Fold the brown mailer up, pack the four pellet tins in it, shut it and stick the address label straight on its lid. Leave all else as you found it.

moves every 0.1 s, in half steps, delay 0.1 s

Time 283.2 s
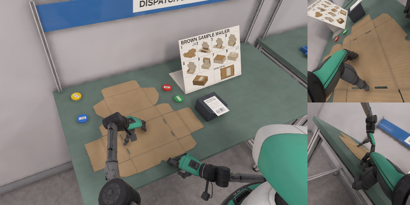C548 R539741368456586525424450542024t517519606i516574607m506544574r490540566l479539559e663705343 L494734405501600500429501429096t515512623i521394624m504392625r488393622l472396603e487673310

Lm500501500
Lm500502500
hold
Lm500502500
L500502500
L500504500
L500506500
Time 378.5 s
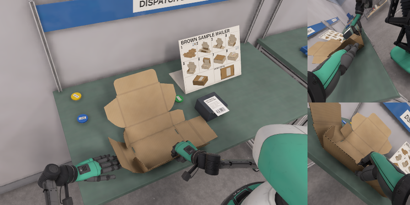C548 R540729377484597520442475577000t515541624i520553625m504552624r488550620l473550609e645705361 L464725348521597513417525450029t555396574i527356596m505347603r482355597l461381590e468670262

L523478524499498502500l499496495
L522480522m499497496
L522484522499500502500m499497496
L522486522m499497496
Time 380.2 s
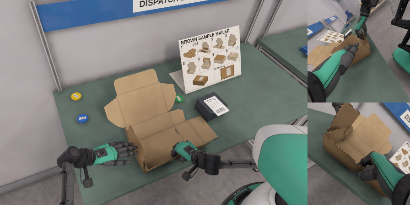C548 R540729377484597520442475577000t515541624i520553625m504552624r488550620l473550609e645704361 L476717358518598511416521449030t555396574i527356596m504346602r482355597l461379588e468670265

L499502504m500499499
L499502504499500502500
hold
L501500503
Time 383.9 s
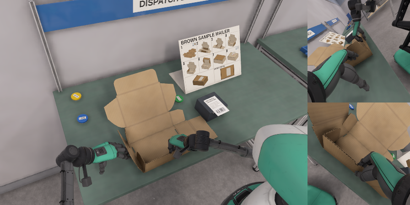C548 R538729379501599489440509580000t515540624i520552625m504551624r488550621l473550609e634704365 L476715361524596514417528451096t515513623i521394624m504398626r488393621l472395602e469671267

L501482520509506482500m500496499
Rt502532484r499500500 L501480520509506482500t500498500i500501500r500502500l500501501
L507486520509504484500t500499500m501497499r500501500e503504520
L514494523508500486500t500497501i500502501m501500500r500503500l500502501
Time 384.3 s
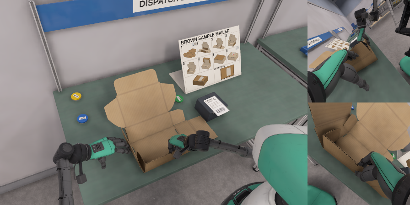C548 R538729379501599489440509580000t515540624i520552625m504551624r488550621l473550609e634704365 L477712365536591519420541457096t515512623i521396624m504395625r488394621l472396602e470672272

L518500525508500486500t500499501i500499500m500499500r500500501l500501500
L521500523508500486500t500498501i500501501m500501500r500502500
L523500524508500486500t500501500i500501500m500499500r499500500
Rm501497499r501497499 L523500524508500486500t500498501i500502501m499500500l500499499
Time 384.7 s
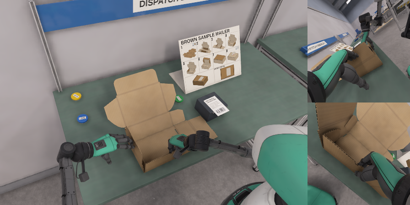C548 R538729379501599489440509580000t515540624i520552625m504551624r487550621l473550609e634704365 L482711369545586524424551459096t515510624i521397625m504396625r488396621l473400605e471675276

L524502525508500486500m500502500r500502500
L525506523507500488500i500502501m499501500r500501500l499500500
L527508524507500488500t500498500i500502500r500504500
L526508526507498488500t500493502i500503501m500501501r500506500l499500500
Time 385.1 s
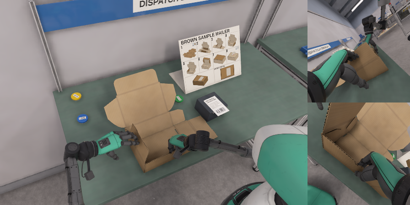C548 R538729379501599490440509580000t515540624i520552625m505552624r488549621l473550609e634704365 L488712374553580528430560463094t516507624i521399626m504399625r487397621l472403606e474679279

L524508525506498490500t500483503i500508502m500503501
L524510520506500491500t500470502i499515502m500507500r500504500l500501500
L523512518503500493500t500473500i499514501r500502500l500499500
L523514518502500494500t501473497i500514500m499506500
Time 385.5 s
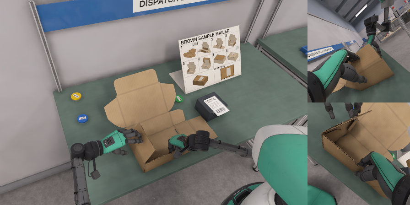C548 R538729379501599490440509580000t515540624i520552625m505552624r488549621l473550609e634704365 L493713378559574532434567465058t516481627i520412628m504405626r487403621l473406607e477682282

L519516516501500496500t501489497i500507499m500504500r500503500l499500500
L516516513501500496500t499513498i500502498m500512499r500514500l500510503e507504509
L513516512501500496500t499524499i500497497m500505499r500508500l500507503
L511514511501500496500t499527500i500492498m500499500r500502500l500501500
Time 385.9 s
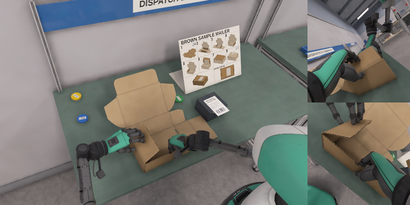C548 R538729379501599490440509580000t515540624i520552625m505552624r488549621l473550609e634704365 L497715380562571533437570466052t515482625i521417626m504415625r487413621l472411609e479683284

L510512508t500515499i500491498
Lt500506500i500495500m500493501
Li500499501
Li500501501m500496500
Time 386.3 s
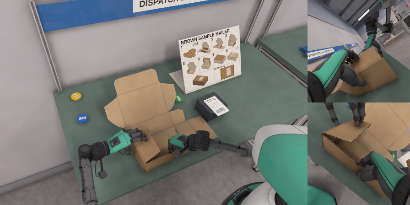C548 R538729379501599490440509580000t515540624i520552625m505552624r488549621l473550609e634704365 L498716381563571533438571467073t515497624i521408625m504409625r487410621l473411609e480684285

Lt500499500i500503500m500498500r500501500l500498499
L501506503499500502500t500496500i500502500m500501500
L504508501499498504500t500492500i500504500m500503500r500502500l500499500
L506510502498498506500t500486500i500507501m500506500
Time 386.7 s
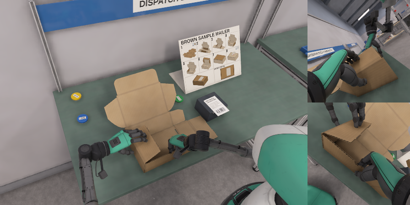C548 R538729379501599490440509580000t515540624i520552625m505552624r488549621l473550609e634704365 L498717381562571534437570466069t515493624i521411625m504408625r487411621l473412610e480684285

L506512502496500505500t501484499i500509500m500507500r500502500
Rt503532484i499478488r500497498 L506514502496500505500t500491499m500507500r500502500l499500500
L506512502496500505500t500508500i500501500m500504501l499500500
L506512502t500510500
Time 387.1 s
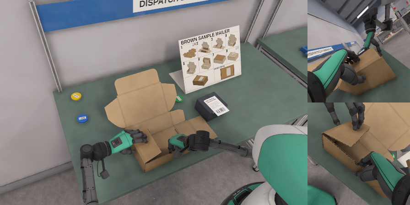C548 R538729379501599490440509580000t515540624i520552624m505552624r488549620l473550609e634704365 L499718381559574533435568465057t515485624i521415625m504412625r487413621l472411609e479684284

Lt500511500i500499500m500503500
Lt500504500i500499500m500503500
Lt500499500
hold
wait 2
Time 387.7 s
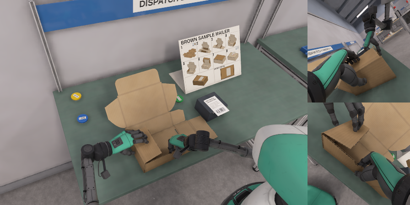C548 R538729379501599490440509580000t515540624i520552624m505551624r488549620l473550609e634704365 L499719381559574533435568465065t515493624i521414626m504413625r487413621l472411609e480685284

R500508500t502523490i499484492m500498499r500498499 Lm501503501
R500504500t500507498i500495498m500499500r500499500
R500502500t500499500i499501500m500501500r500501500l500501500
R499500497t499500500i497500500r500501500 L502506501
R500498500i499500500m500501500r500501500
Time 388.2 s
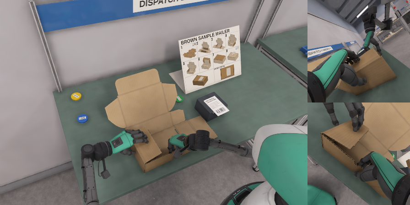C548 R538729380502599489440510580001t516538625i521554625m504552625r487550620l473550609e634704365 L499719382559574533435568465065t515493624i521414626m504413626r487413621l472411609e480685284

R500494500 Lm500503500
R503486499t500498499i499503499m500504500r500504500l500504500
R503480497m500503500r500505500l500505500
R501478496t499492499i500509499m500509500r500511501l499512500
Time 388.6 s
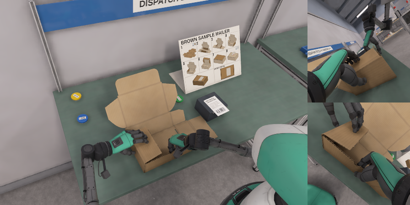C548 R538727379502599489440510579004t515537624i520556624m504555625r487553620l473553608e634704366 L499719382559574533435568465064t515493624i521414626m504414625r487413621l472411609e480685284

R501476498t500497500i500506500m500504500r500507501l499508501 Lm500503500
R500466500t500493501i501509501m500508501r500510501l500510501
R502456501t500496501i501504501l500507500
R500452500t500491501i501508501m500510501r500510500l500509500
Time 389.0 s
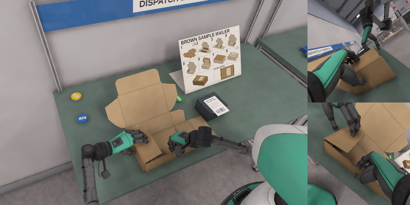C548 R539720379502599489440510580019t515530624i521565625m504563625r487563621l473565609e631703367 L499719382559574533435568465064t515493624i521414626m504414625r487413621l472411609e480685284

R499452502t500488500i500511500m500513500r500513500l500511500
R498452510506502500500t500484500i500516500m500515500r500515500l500514500
R496452520513504501500i500511500m500512500r500512500l501511500
R497452525514504501500r500507500l500508500 Lm499503500
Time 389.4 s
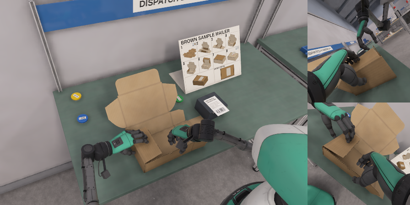C548 R538710381501600493441506581049t515515625i521580625m504579626r487579621l473579609e627701370 L499719382559574533435568465064t515493624i521414626m504414625r487413621l472411609e480685284

R493452529514504501500i500502500l500505500
R486452540513502505500
R477452551512500507500t500499500r500501500 Lm500503500
R472452558512498509500
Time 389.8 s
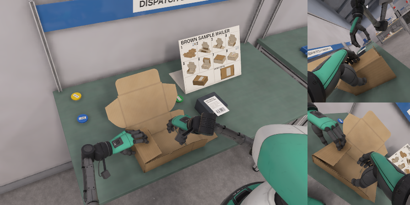C548 R536700389498600503442497582054t515512625i521582625m504581626r487582622l473584609e623697374 L499719382559574532435568465064t515493624i521414626m504414625r487413621l472411609e480685284

R470452559512498509500
R472452560512498509500e485472526
R472452560512498509500
R474452561513498510500
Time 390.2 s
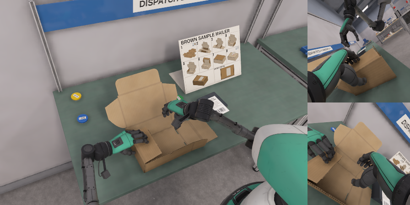C548 R529690402492599511442487580055t515512625i521582625m504581626r487582621l473584609e619692380 L499719382559574532435568465064t515493624i521414626m504414625r487413621l472411609e480685284

R474452561513498510500
R474452561512498509500
R471454562512498509500
R466464564
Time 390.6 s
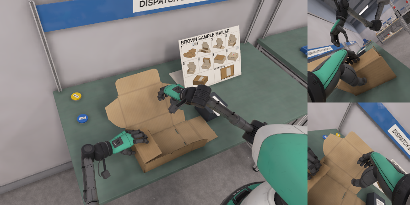C548 R523680415486597519441477578055t515512625i521582625m504581626r487582621l473584609e615686383 L499719382559574532435568465064t515493624i521414626m504414625r487413621l472411609e480685284

R461474566
R458478567
R458480567
R458480567
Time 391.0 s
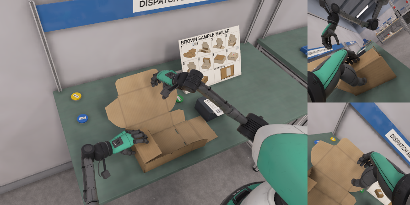C548 R515675429486597520441476577055t515512625i521582625m504581626r487582621l473584609e607679386 L499719382559574532435568465064t515493624i521414626m504414625r487413621l472411609e480685284

R456480566
R456480566
R457482565
R464496559
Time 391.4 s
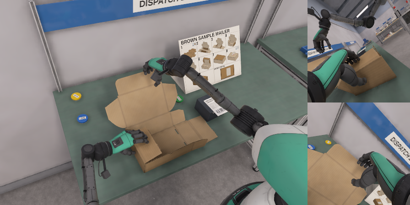C548 R506671442486597520441476577055t515512625i521582625m504581626r487582621l473584609e598669387 L499719382559574532435568465064t515493624i521414626m504414625r487413621l472411609e480685284

R470510553
R474518550
R475520546
R484530528
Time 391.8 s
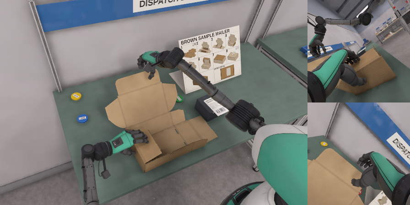C548 R501673453486597520441476577055t515512625i521582625m504581626r487582621l473584609e591662386 L499719382559574532435568465064t515493624i521414626m504414625r487413621l472411609e480685284

R494540510
R500550500
R501546498
R501530498
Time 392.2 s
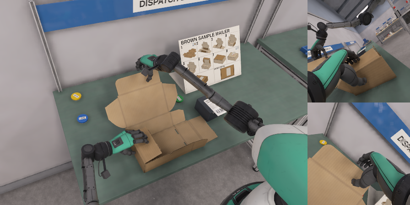C548 R500682454485597520442475577055t515512625i521582625m504581626r487582621l473584609e592666385 L499719382559574532435568465064t515493624i521414626m504414625r487413621l472411609e480685284

Lm500503501
hold
hold
R506498491498502499500e511502504
R512494481
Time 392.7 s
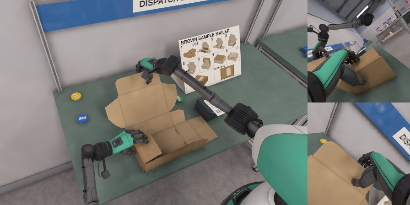C548 R500683454485597520442475577055t515512625i521582625m504581626r487582621l473584609e593667385 L499719382559574532435568465064t515493624i521414626m504414626r487413621l472411609e480685284

R516490476496502499500 Lm500503500
R515488474495502496500
R516484470493504495500
R518480466493504495500 Lm500503499
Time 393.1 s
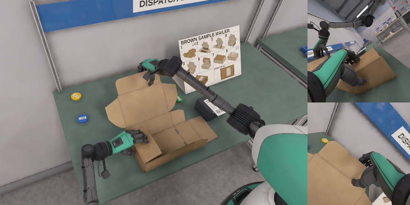C548 R503681448487597518443478579055t515512625i521582625m504581626r487582621l473584609e596669386 L499719382559574532435568465064t515493624i521414626m504414626r487413621l472411609e480685284

R519478464493504495500i500499500
R517476464493504495500
R518476466493504495500
R518478466493504495500
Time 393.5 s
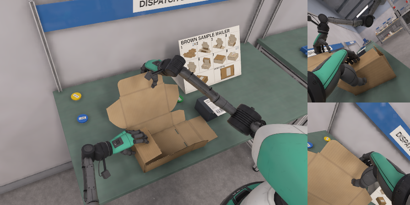C548 R507677441491599514445483582055t515512625i521582625m504581626r487582621l473584609e597670386 L499719382559574532435567465064t515493624i521414626m504414625r487413621l472411609e480685284

R518480466495504496500i500499500e510492508
R517482468495504496500e516486513
R517480468493502495500
R518482466493502495500
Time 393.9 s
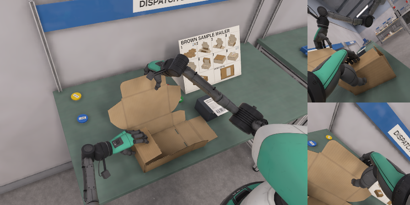C548 R510673434493599511447487584055t515512625i521582625m504581626r487582621l473584609e599668388 L499719382559574532435567465064t515493624i521414626m504414625r487413621l472411609e480685284

R519484464494502498500
R520486465496502499500 Lm500502500
R520488465497502497500 L500500500
R520488465497502497500
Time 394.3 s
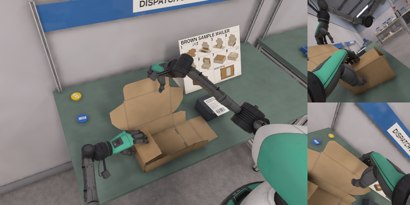C548 R514669427495600508448490585055t515512625i521582625m504581626r487582621l473584609e601669388 L499719382559574532435567465064t515493624i521414626m504414625r487413621l472411609e480685284

R519488464497502497500 Lm500502501
R519488464496502499500
R520492465
R520496465498500499500
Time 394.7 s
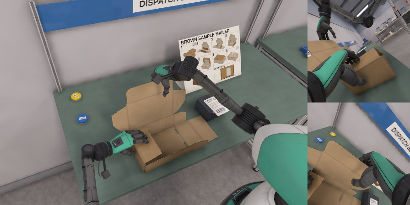C548 R518667419496600506449493586055t515512625i521582625m504581626r487582621l473584609e602671388 L499719382559574532435567465064t515493624i521414626m504414626r487413621l472411609e480685284

R520496465
R520496465e512504503
R520498465 Lm500502499
R520498467
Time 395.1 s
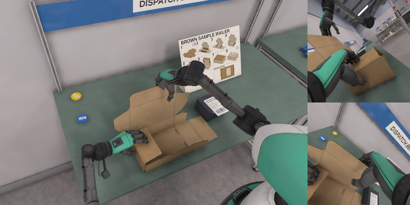C548 R523667412496600506449493586055t515512625i521582625m504581626r487582621l473584609e604673388 L499719382559574532435567465064t515493624i521414626m504414626r487413621l472411609e480684284

R513500477
hold
hold
hold
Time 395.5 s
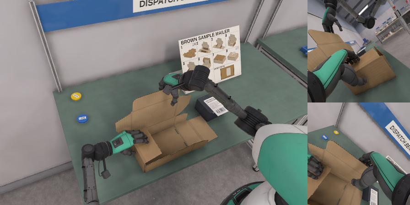C548 R525667408497600506449493586055t515512625i521582625m504581626r487582621l473584609e605674388 L499719382559574532435567465064t515493624i521414626m504414625r487413621l472411609e480684284

L502502501497500507500t500497500i500501500m500501500r500504500l500505500
R500498500 L504504501492500514500t500492500i500503500m500502500r500506500l501506500
L504504501491500516500t500492500
L506504502491500516500i500503500
